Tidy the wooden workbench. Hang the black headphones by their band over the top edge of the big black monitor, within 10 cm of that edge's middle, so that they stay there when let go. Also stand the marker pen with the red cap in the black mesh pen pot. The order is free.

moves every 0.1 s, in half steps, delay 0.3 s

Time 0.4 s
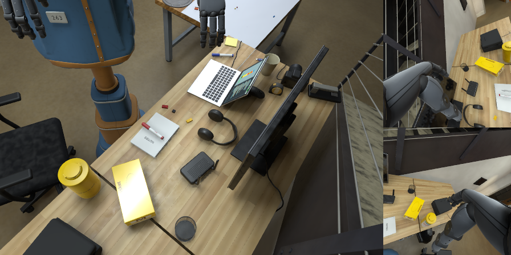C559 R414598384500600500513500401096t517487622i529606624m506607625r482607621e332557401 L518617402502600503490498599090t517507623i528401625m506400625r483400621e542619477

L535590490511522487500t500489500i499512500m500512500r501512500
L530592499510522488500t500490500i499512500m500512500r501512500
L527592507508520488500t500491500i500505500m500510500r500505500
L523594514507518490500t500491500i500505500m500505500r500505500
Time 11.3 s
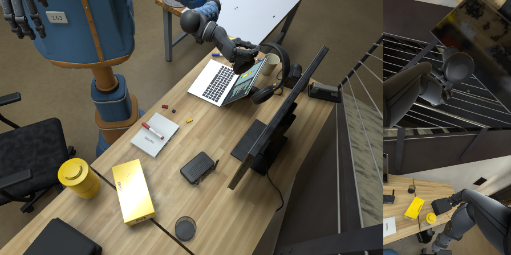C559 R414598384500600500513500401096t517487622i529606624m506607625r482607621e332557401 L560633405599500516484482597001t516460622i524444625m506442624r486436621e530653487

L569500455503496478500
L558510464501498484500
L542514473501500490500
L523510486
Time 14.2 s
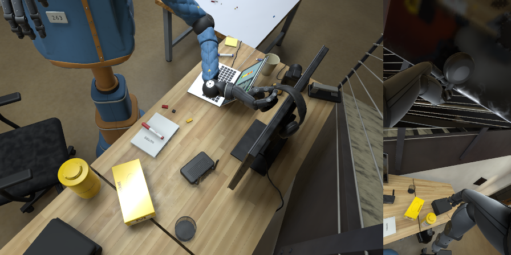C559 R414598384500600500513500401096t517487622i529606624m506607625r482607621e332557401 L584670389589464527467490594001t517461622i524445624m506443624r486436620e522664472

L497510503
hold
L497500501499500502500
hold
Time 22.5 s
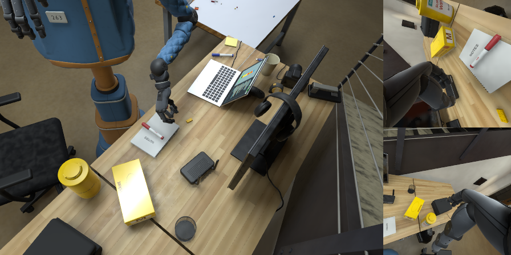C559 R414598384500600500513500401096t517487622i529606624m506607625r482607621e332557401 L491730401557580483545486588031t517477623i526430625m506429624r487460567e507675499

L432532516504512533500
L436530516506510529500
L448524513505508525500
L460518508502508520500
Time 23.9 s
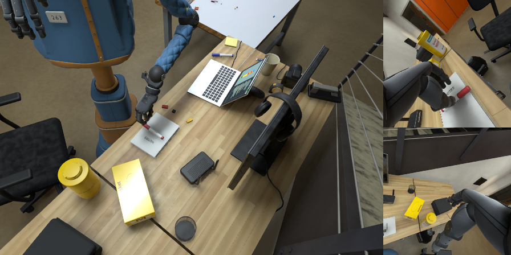C559 R414598384500600500513500401096t517487622i529606624m506607625r482607621e332557401 L462746407512598485561505579031t517477623i526430625m506429624r487460567e508675496

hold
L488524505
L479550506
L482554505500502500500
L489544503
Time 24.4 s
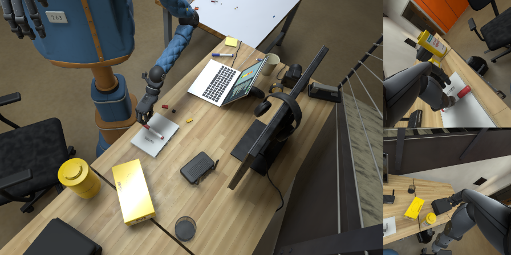C559 R414598384500600500513500401096t517487622i529606624m506607625r482607621e332557401 L462746407512598485561505579031t517477623i526430625m506429624r487460567e508675496

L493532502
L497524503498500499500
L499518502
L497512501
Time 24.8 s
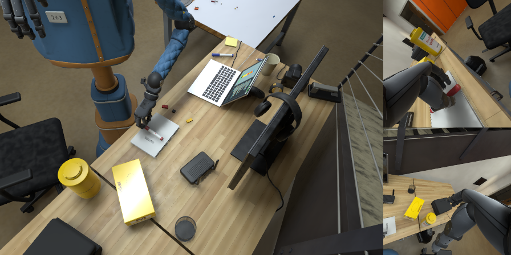C559 R414598384500600500513500401096t517487622i529606624m506607625r482607621e332557401 L459757407511598485562505578031t517477623i526430625m506429624r487460567e503679494

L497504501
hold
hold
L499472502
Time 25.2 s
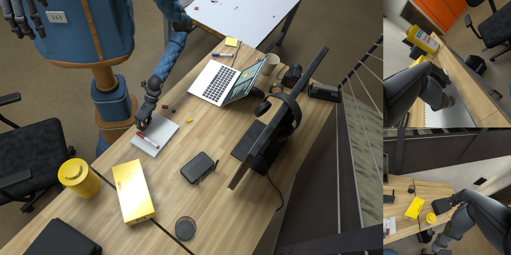C559 R414598384500600500513500401096t517487622i529606624m506607625r482607621e332557401 L459762407512598484562505578031t517477623i526430625m506429624r487460567e501680493

L501446498
L504438482
L504444468501498498500
L497456463499496496500
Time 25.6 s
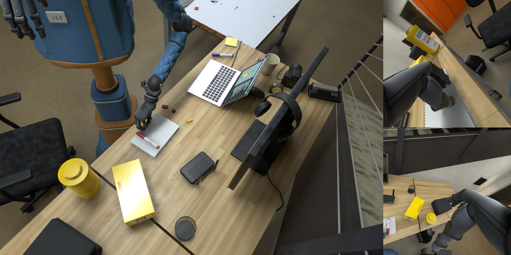C559 R414598384500600500513500401096t517487622i529606624m506607625r482607621e332557401 L459760407512598484562505578031t517477623i526430625m506429624r487460567e502679494

L486466470497494495500
L486478485497494497500
L491486495
hold
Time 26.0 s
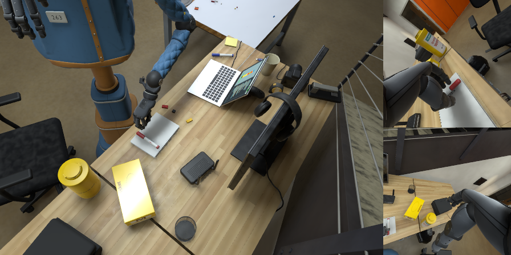C559 R414598384500600500513500401096t517487622i529606624m506607625r482607621e332557401 L460748401513598484561505579031t517477623i526430625m506429624r487460567e504678491

hold
hold
hold
L485524489
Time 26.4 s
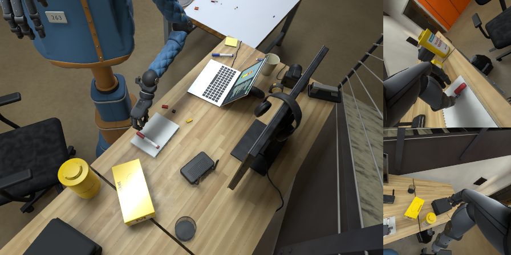C559 R414598384500600500513500401096t517487622i529606624m506607625r482607621e332557401 L458745399515597483559505581031t517477623i526430625m506429624r487460567e502680491

L474550477
L476554478498498499500
L485548487
L493538496
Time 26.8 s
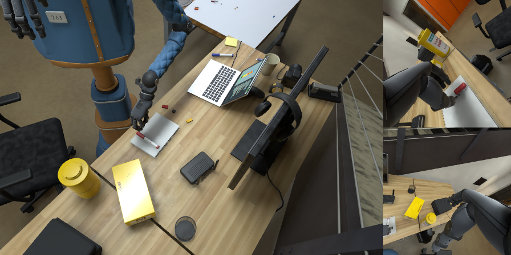C559 R414598384500600500513500401096t517487622i529606624m506607625r482607621e332557401 L457748398515597483559505581031t517477623i526430625m506429624r487460567e500681490

L496528499
L497520501
L499514502
hold
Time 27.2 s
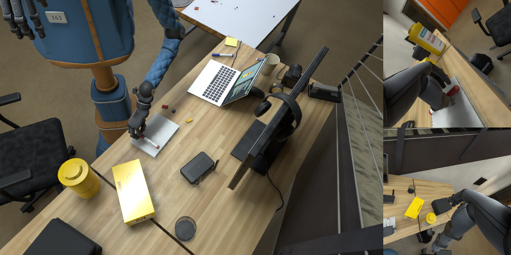C559 R414598384500600500513500401096t517487622i529606624m506607625r482607621e332557401 L453759394515597483558505581031t517477623i526430625m506429624r487460567e493685485

hold
hold
Lt500497500i500503500m500503500
Lt500495500i500505500m500505500
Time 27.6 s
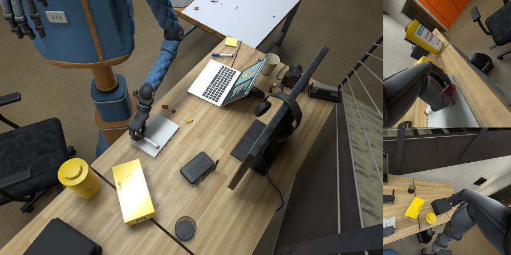C559 R414598384500600500513500401096t517487622i529606624m506607625r482607621e332557401 L453762394516597483558505581031t517477623i526430625m506429624r487460567e492686484

Li500505500m500505500
L497500503500500500500t500495500i499505500m500505500
Lt500495500i499505500m500505500
Li499506500m500505500
Lt501496500i499506500m500505500
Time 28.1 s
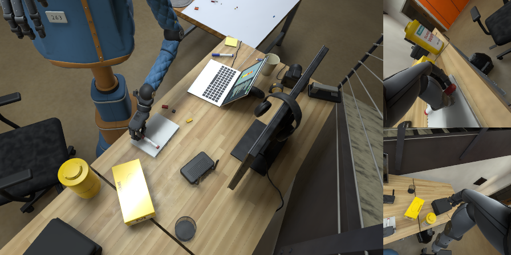C559 R414598384500600500513500401096t517487622i529606624m506607625r482607621e332557401 L453762394516597483558505581026t516475624i525433625m506433625r487460567e492686484

L501500504t500498500i499507500m500505500
Lt501497499i500504499m500502499
Lt501489497i500506498m500504498r500500498
Lt502481494i499508496m500507496r500500497
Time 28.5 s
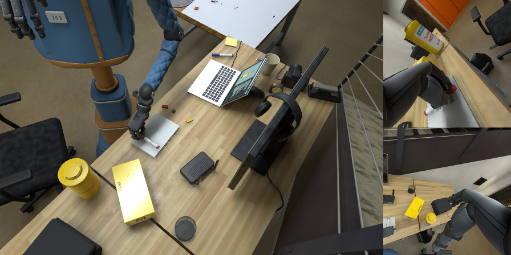C559 R414598384500600500513500401096t517487622i529606624m506607625r482607621e332557401 L453762394515597483558505581015t516471624i525439625m506439625r487460567e492686484

L501498504t502479493i499510496m500508496r500500497
L502484501499498502500i499512496m500509496r500500497
L504466493498494506500r500500497
L509446478497490510500t502486496i499509497m500506497r500500497
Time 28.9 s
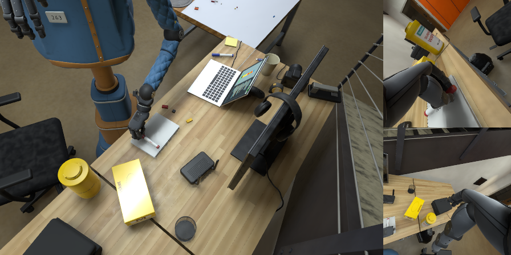C559 R414598384500600500513500401096t517487622i529606624m506607625r482607621e332557401 L453762394515597482558505581012t516469623i525440625m506441625r487459565e492686484

L518436464495486515500r500500497
L523438453495484517500
L524450451495484517500r500499497
L515468465496490511500
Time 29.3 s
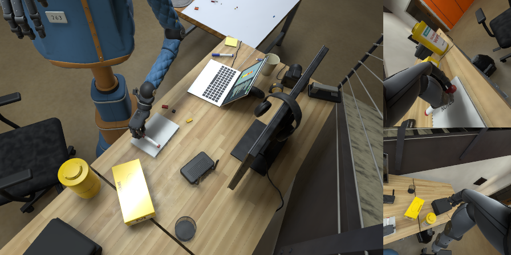C559 R414598384500600500513500401096t517487622i529606624m506607625r482607621e332557401 L454758393513598482556508583012t516469623i525441625m506441624r487459562e494685485

L507484485498496506500
L501494498m500506498r500499499
L497496501498498499500
hold
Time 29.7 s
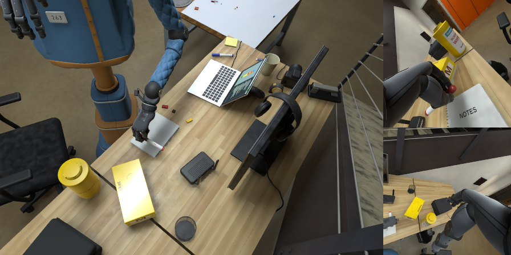C559 R414598384500600500513500401096t517487622i529606624m506607625r482607621e332557401 L459746382502598480544517588012t516469623i525441625m506441624r487459558e497684481

hold
L507478483498494506500
L514458462494488513500
L519442447492484518500
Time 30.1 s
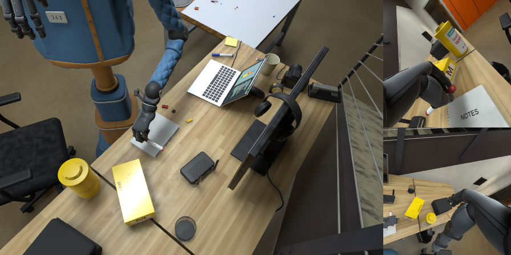C559 R414598384500600500513500401096t517487622i529606624m506607625r482607621e332557401 L459745381502598479543518589012t516469623i525441625m506441625r486458557e497684482

L523436442491482522500
L526432437490480524500
L529432434490478524500
L529432434488478524500
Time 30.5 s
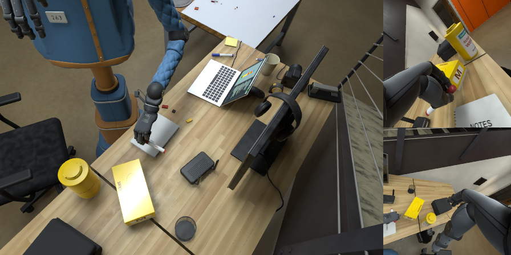C559 R414598384500600500513500401096t517487622i529606624m506607625r482607621e332557401 L461739375497597476536523590012t516469623i525441625m506441625r486458557e498683479

L529432434488478524500
L529434434490478526500
L532434432490478524500
L534434433490476524500
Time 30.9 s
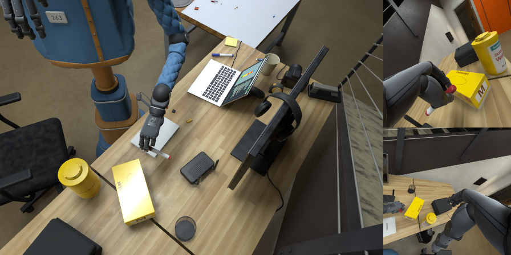C559 R414598384500600500513500401096t517487622i529606624m506607625r482607621e332557401 L468723358482593466513536592012t516469623i525441625m506441625r486458557e498683472

L534434433490476524500
L533436435490478524500
L533436435492478525500
L535436436492478525500t502485496m500507497
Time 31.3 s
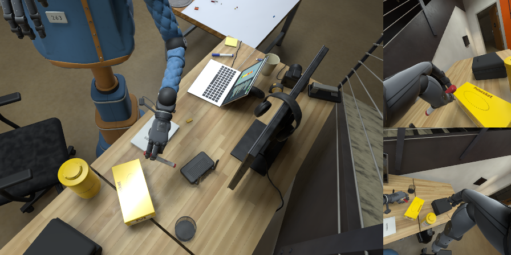C559 R414598384500600500513500401096t517487622i529606624m506607625r482607621e332557401 L475709343471585456489543590012t516469623i525441625m506441625r486458557e494683462

L535436436493478523500
L535436436493478523500t503483495i499510497
L533436435492476525500t503481494i499511496m500508496
L535434436492476525500t503480494m500509496e485468434
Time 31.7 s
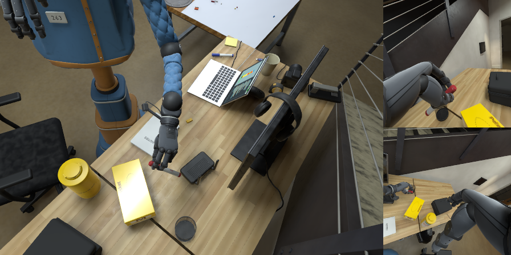C559 R414598384500600500513500401096t517487622i529606624m506607625r482607621e332557401 L483695327464576446466544583012t516469623i525441625m506441625r486458557e490682450

L533434437492478525500e501460437
L534432439492478525500e507454439
L531430441492476525500e501448437
L533428441492476525500e497442436
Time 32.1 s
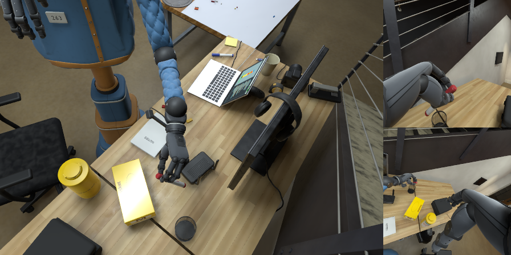C559 R414598384500600500513500401096t517487622i529606624m506607625r482607621e332557401 L490681312460565436445539574011t516469623i525441625m506441624r486458557e485676436

L531428443494478525500e485438434
L528428446495478523500e475436433
L522432450495478522500e473432439
L519440460496482520500e478434449
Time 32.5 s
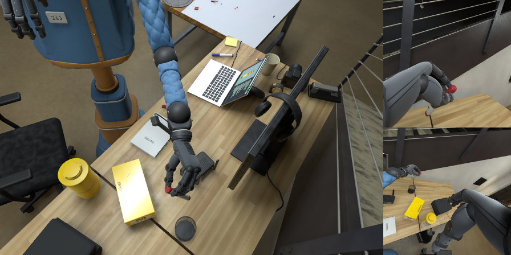C559 R414598384500600500513500401096t517487622i529606624m506607625r482607621e332557401 L498666297460553425426530561011t516469624i525441625m506441624r486458557e486665423

L513450471497486516500
L504472487499492508500t502483495i499510497m500507497
Lt502485496i499509497m500506498r500499499
Lt502486496
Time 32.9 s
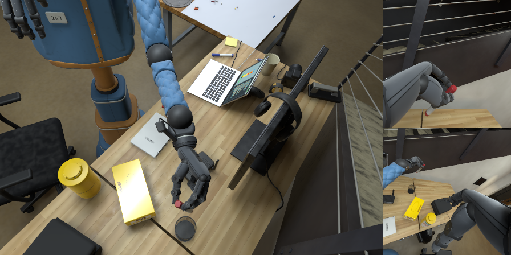C559 R414598384500600500513500401096t517487622i529606624m506607625r482607621e332557401 L504652285463544418414518548011t516469624i525441625m506441624r486458557e481652411

Lm500506497
L499496504
hold
R497500503 L499498504
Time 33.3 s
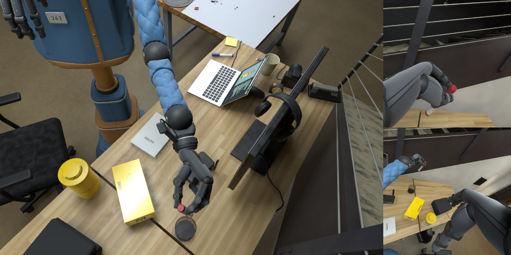C559 R414598384500600500513500401096t517487622i529606624m506607625r482607621e332557401 L505649283465542417412515545012t516469624i525441625m506441625r486457556e480648408

R497506503e502518492 L499506504e497502497
R499516504e504532489 L499514504e495514496
R499526502e504542489 L497524503e495522496
R497534501e504548489 L497530503e495530496
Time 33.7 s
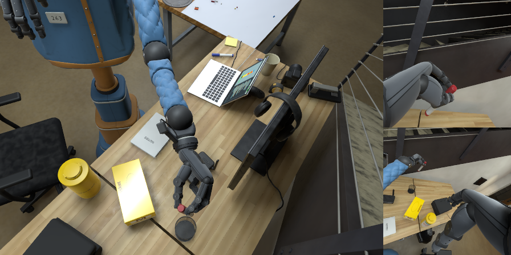C559 R414598384500600500513500401096t517487622i529606624m506607625r482607621e332557401 L505649283465542417412515545012t516469624i525441625m506441624r486457556e480648408

R497540503e502554488 L499540504e495536496
R499548504e502558488 L498548506e495540496
R499548504e504556489 L496546505e497538497
R499546504e501552490 L497542503e497536497
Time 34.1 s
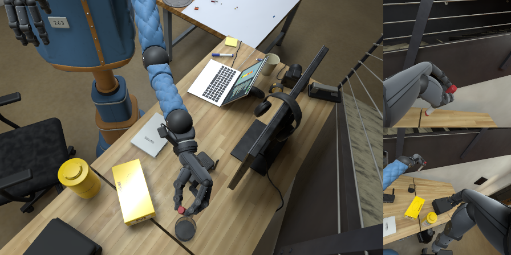C559 R414604384500600500513500401096t517487622i529606624m506607625r482607621e333565399 L505655283465542417412515545012t516469624i525441625m506441624r486457556e479654408

R497542503e501550492 L499538504e497534495
R497538503e500548494 L499538504e499534496
R497534503e502546494 L497534503e499534496
R499538504e502546494 L497536503e499536496
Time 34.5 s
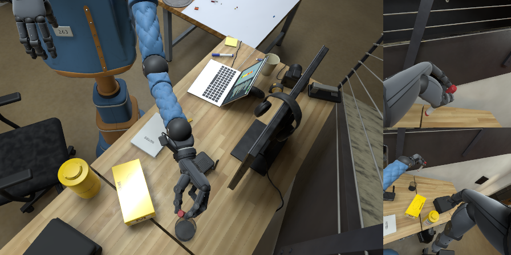C559 R414615384500600500513500401096t517487622i529606624m506607625r482607621e333577397 L505666283465542417412515545012t516469624i525441625m506441624r486457556e478663408

R499540502e502548494 L499538504e499536496
R497538501e502548494 L499538504e499536496
R497538503e500548494 L499536504e499536496
R497538503e502546494 L499534504e499536496
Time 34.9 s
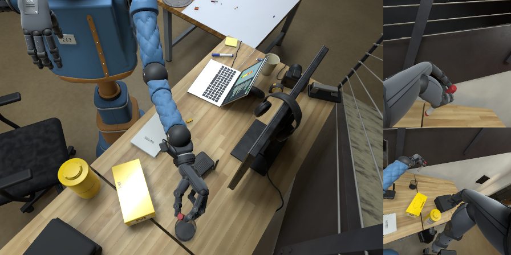C559 R414624384500600500513500401096t517487622i529606624m506607625r482607621e334587396 L505675283465542417412515545012t516469624i525441625m506441624r486457556e477673407

R499540504e502546494 L497538503e499538496
R499540504e502548492 L497540503e497538495
R497540503e502548492 L499540504e497538497
R497538501e500546494 L499536504e499538496
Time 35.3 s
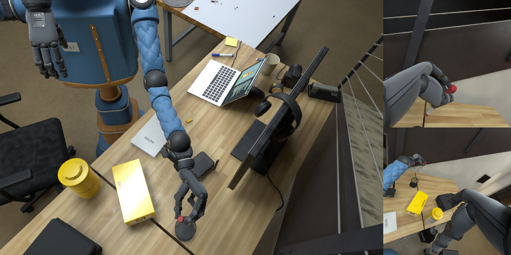C559 R414634384500600500513500401096t517487622i529606624m506607625r482607621e334597395 L506684283465542417412515545012t516469624i525441625m506441624r486457556e477682407

R497538501e502546494 L497536503e499540496
R499538504e502548492 L497538503e497540495
R499538504e502548492 L499538504e497540495
R499538504e502548492 L499536504e499542496
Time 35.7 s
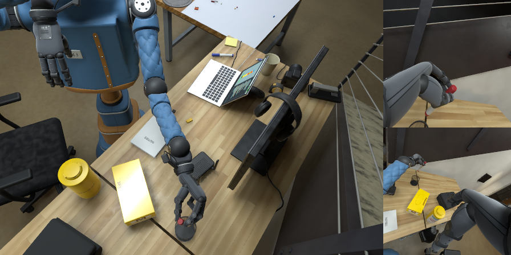C559 R414643384500600500513500401096t517487622i529606624m506607625r482607621e334607394 L506693283465542417412515545012t516469624i525441625m506441624r486457556e476692407

R497542503e502550492 L499540504e499544496
R497540501e503550490 L497538503e497544495
R497532501e502546492 L497530503e495540494
R499522504e504538495 L499520504e496534492
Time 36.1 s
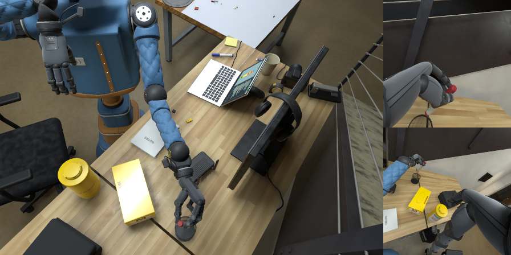C559 R414652384500600500513500401096t517487622i529606623m506607625r482607621e335617393 L505702283465542417412515545012t516469624i525441625m506441624r486457556e475702406

R498514506e504526495 L499510504e497520495
Re502514494
hold
hold
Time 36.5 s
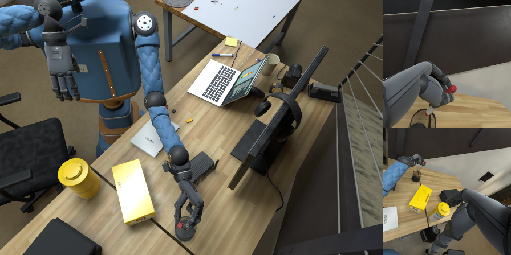C559 R414660384500600500513500401096t517487622i529606624m506607625r482607621e335626392 L505710283465543417412515545012t516469624i525441625m506441624r486457556e474712405

hold
hold
L499530504501498503500
L498562506503498503500
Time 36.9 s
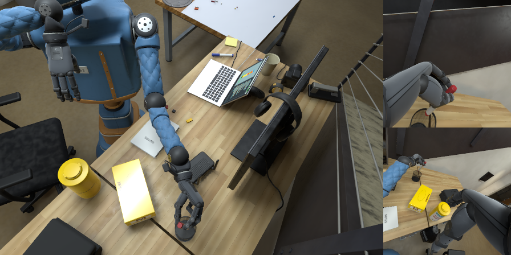C559 R414660384500600500513500401096t517487622i529606624m506607625r482607621e336628391 L505710283465542417412515545012t516469624i525441625m506441624r486457556e474713405

L499580508t502485496
L506580508502500501500m500505498
L506570508
L504550508
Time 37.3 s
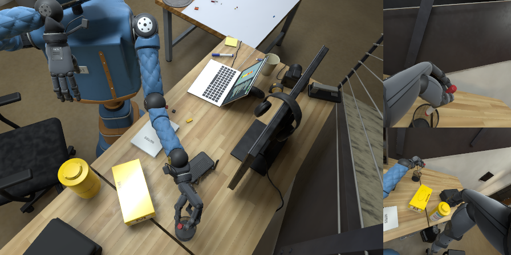C559 R414660384500600500513500401096t517487622i529606624m506607625r482607621e336628391 L505718283465543417411513544012t516469624i525441625m506441624r486457556e474714406

L501536509
L500526506
L501516504
L501510504
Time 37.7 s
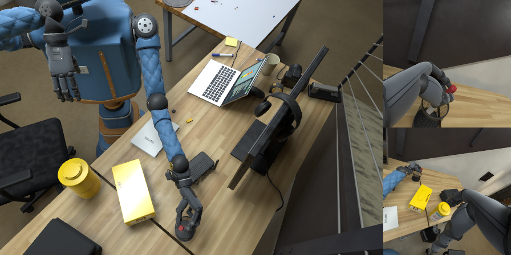C559 R414661384500600500513500401096t517487622i529606623m506607625r482607621e336628391 L507733284465544417411512544012t516469624i525441625m506441625r486457556e476717408

hold
hold
hold
hold
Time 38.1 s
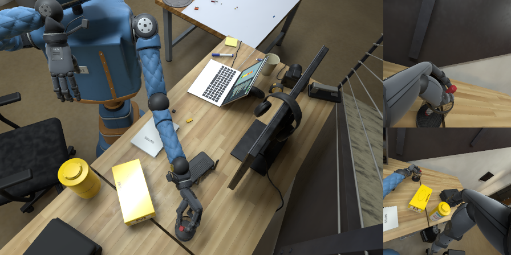C559 R414661384500600500513500401096t517487622i529606624m506607625r482607621e336628391 L507738284465544417411512544012t516469624i525441625m506441625r486457556e477717409

hold
L496496505
L496494505
hold
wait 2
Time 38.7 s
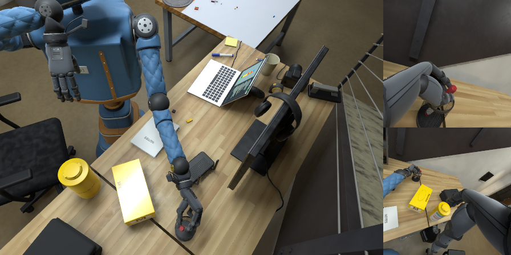C559 R414661384500600500513500401096t517487622i529606624m506607625r482607621e336628391 L507739285465544417411512544012t516469624i525441625m506441625r486457556e477717409

Lt501493498i500504499m500503499
Lt501500500i500501500m500501500
Lt500501500i500499500m500499500
Lt500501500i500498500m500498500
Lt500501500i500498500m500497500
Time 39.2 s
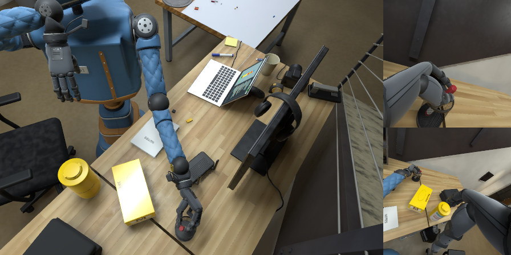C559 R414661384500600500513500401096t517487622i529606624m506607625r482607621e336628391 L507739285465544417411512544013t516470624i525440625m506441625r486457556e477718409

Lt500502500i500497500m500497500
Lt500507500i501491500m500492500r500502504
Li501491499m500492499r500501505
Lt500503500m500494500r500501505
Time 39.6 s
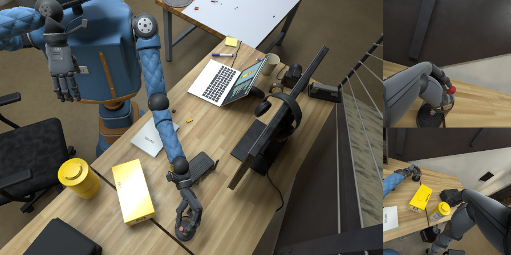C559 R414661384500600500513500401096t517487622i529606623m506607625r482607621e336628391 L507739285465544417411512544017t516472624i525438626m506438625r486457556e477718409

Lr500501506
Li500499500m500499500
Li500501500r500501504
L501492509
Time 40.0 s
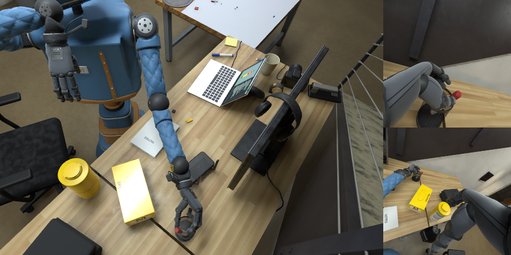C559 R414661384500600500513500401096t517487622i529606624m506607625r482607621e336628391 L507739285465544417411512544031t516478624i526429625m506430625r487458561e477718409

L505484518
L507472530
L511458537
L513440540
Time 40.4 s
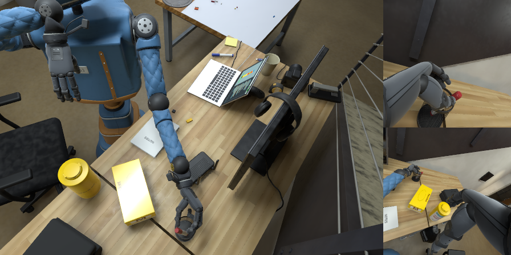C559 R414661384500600500513500401096t517487622i529606624m506607625r482607621e336628391 L508738285465544417411512544031t516477624i526430625m506429624r487460566e477718409

L513422538e517518518
L511414533e539508516
L509418524e547494511
L504438514e541488504
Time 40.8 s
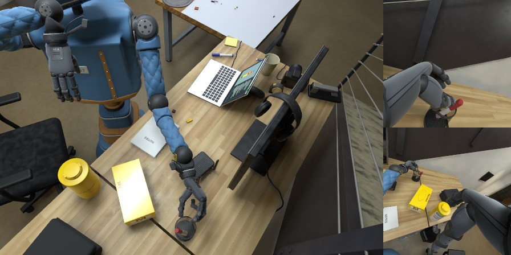C559 R414661384500600500513500401096t517487622i529606624m506607625r482607621e336628391 L510727293465544417411512544031t516477624i526430625m506429624r487460566e476725414

L499466508e527490502
L499484504e515494500
Le506496500
hold
